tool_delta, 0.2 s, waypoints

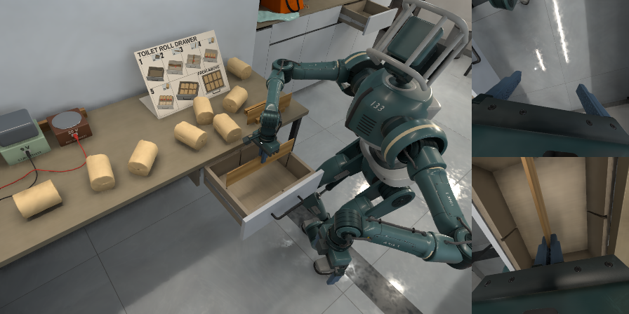R 170 897 849, 0 100 0, -61 0 79, 4. L 322 852 403, 0 100 0, 13 0 -99, 110. Base. Camera 1727, 5 72 69, 100 -7 0

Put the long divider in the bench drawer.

R500500500500500500496 L500500501 B500500500
